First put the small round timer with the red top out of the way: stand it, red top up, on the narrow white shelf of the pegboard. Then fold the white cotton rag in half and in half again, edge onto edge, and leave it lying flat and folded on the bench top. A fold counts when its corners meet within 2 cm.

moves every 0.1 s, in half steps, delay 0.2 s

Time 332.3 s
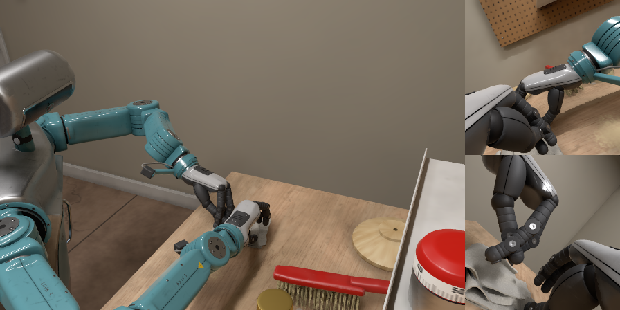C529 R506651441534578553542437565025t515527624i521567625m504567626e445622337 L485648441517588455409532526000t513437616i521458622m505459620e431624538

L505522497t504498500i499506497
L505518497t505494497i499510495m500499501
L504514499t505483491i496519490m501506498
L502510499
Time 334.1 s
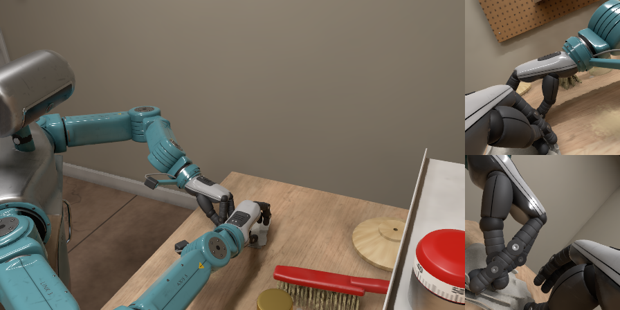C529 R506651440534578553542437565025t516527624i521567625m504567626e445621337 L486654440517587455409532527000t512437618i521456623m505460621e431629537

R509502494
R509502494t498497501
R509502496t497497501
R507502496t496497501
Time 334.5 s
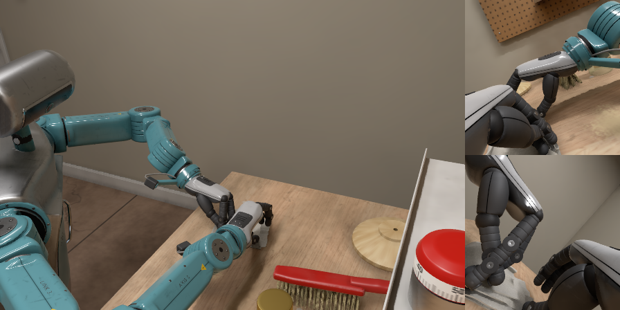C529 R507651440534578553542437565025t517527625i521567625m504567626e445621336 L486654440517587455409532527000t512437618i521456623m505460621e431629537

Rt496497500
hold
Rt496496500
Rt496496500
hold
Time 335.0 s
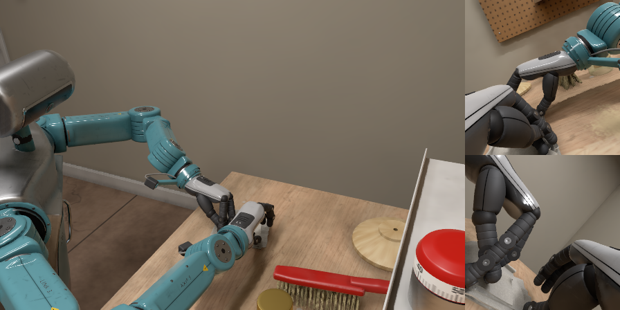C529 R508651439534578553542437565025t515527625i521567625m504567626e445620337 L486654440517587455409532527000t512437618i521456623m505460621e431629537

hold
hold
hold
Rt497497500
hold
hold
hold
R504502499
hold
hold
hold
hold
hold
hold
hold
Rt498498501
hold
hold
hold
Rt498498500
hold
hold
hold
Rt498498500
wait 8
R501496498
R501492496
R500490492499500498500t498498500
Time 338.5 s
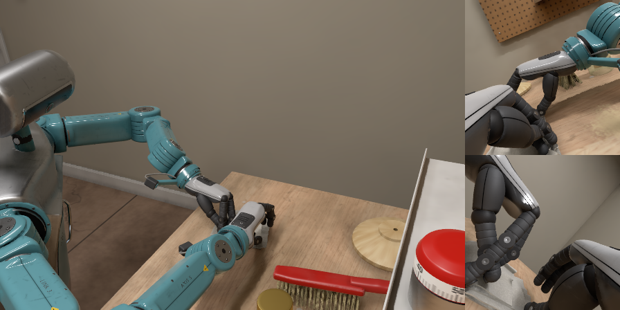C529 R508651439534578553543437565025t515527624i521567625m504567626e445620337 L486654440517587455409532527000t512437618i521456623m505460621e431629537

R496490486499502498500t501500500
R494490477500504500500t502501500
R492492469500506500500
R492496469500506500500
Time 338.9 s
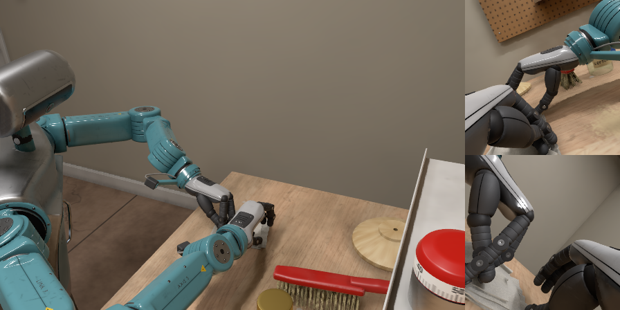C529 R508649437535578552543437565026t514525625i521567625m504567626e444619335 L486654440517587455409532527000t512437618i521456623m505460621e431629537

R493498473500506500500t500501500
R494500479
R496500486500502500500
R500500494500502500500
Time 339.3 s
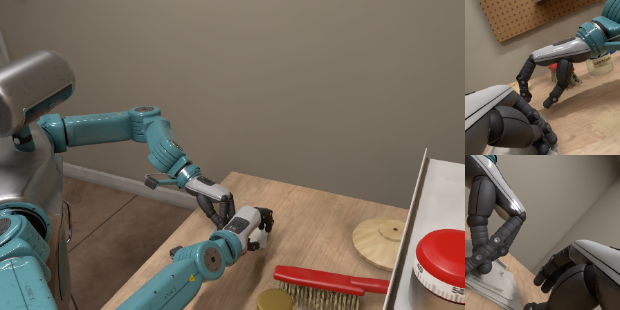C529 R506648430538578550546437563025t515526625i521567625m504567626e438619331 L486654440517587455409532527000t512437618i521456623m505460621e431629537

hold
hold
hold
R500500500
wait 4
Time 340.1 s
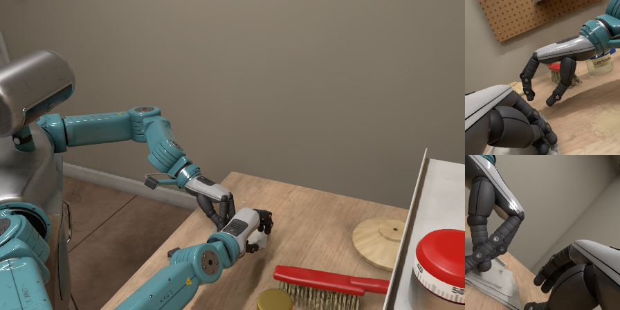C529 R506648429538578550546437563025t515527625i521567625m504567626e436620330 L486654440517587455409532527000t512437618i521456623m505460621e431629537

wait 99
R503502505
R505502513500498500500
R506502523500494500500
R506502530500494500500
R503500536500494500500
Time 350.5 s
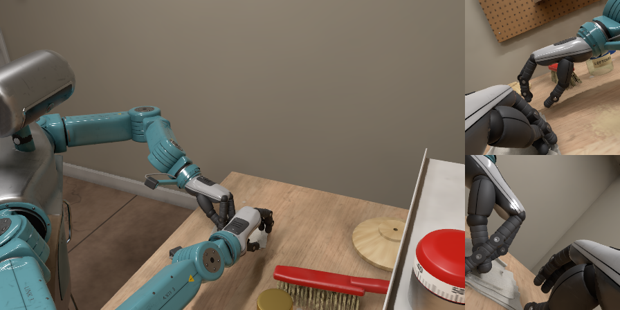C529 R506648431537578550545437563025t515527625i521567625m504567626e438620331 L486654440517588455409532527000t512437618i521456623m505460621e431629537

R503500536500494500500
R503502534
R500504531500498500500
R498504525500498500500
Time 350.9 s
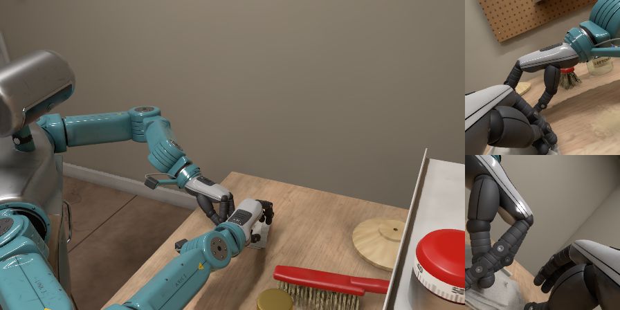C529 R507648438535578552543437565025t515527625i521567625m504567626e443619335 L486654440517588455409532527000t512437618i521456623m505460621e431629537

R498504517
R500508508
R502512501
R504512499
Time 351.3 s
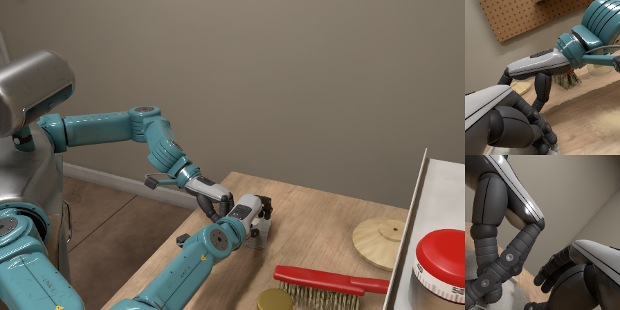C529 R507649443534578552542437566025t515527625i521567625m504567626e447620338 L486654440517588455409532527000t512437618i521456623m505460621e431629537

R503508497
R502506493
R503504489
R504502491
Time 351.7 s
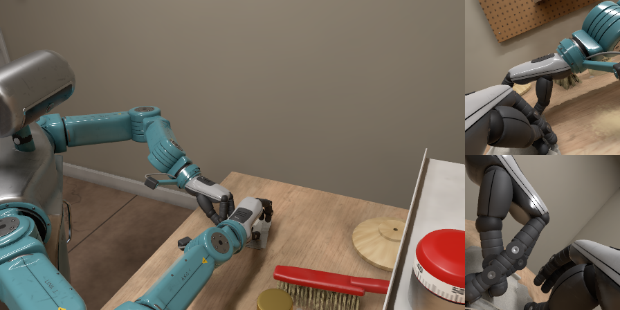C529 R507651443535578552542437566025t515527625i521567625m504567626e448622338 L486654440517588455409532527000t512437618i521456623m505460621e431629537

R504500493
R502500493
R502496491t499498500
R502496491
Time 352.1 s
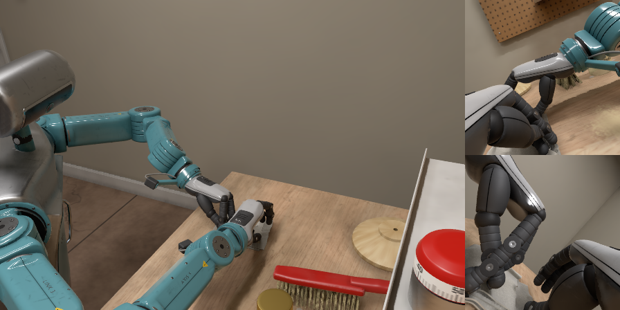C529 R508651441535578552542437566024t516528624i521567625m504567626e447621338 L486654440517587455409532527000t512437618i521456623m505460621e431629537

R504498491
R504500491
R503500489
R503502489t500501500
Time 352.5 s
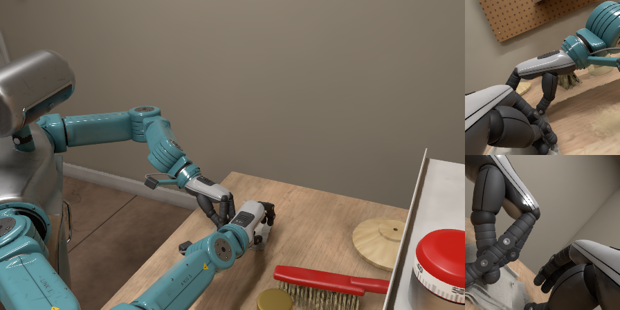C529 R508651439535578552542437566025t515526624i521567625m504567626e446620337 L486654440517587455409532527000t512437618i521456623m505460621e431629537

R501504489
R501502489
R503498487
R501492481
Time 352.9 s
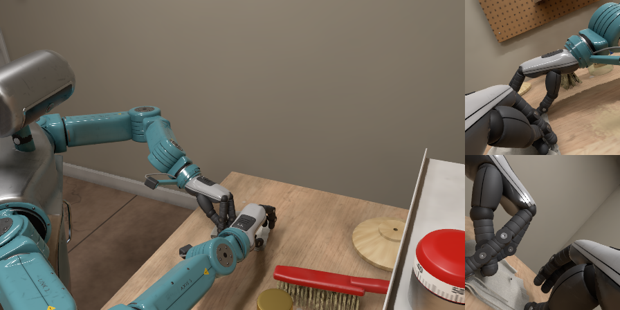C529 R509651437535578552542437566024t515527624i521567625m504567626e444618336 L486654440517587455409532527000t512437618i521456623m505460621e431629537

R498488476
R495490481
R496494486
R497498488e493478498
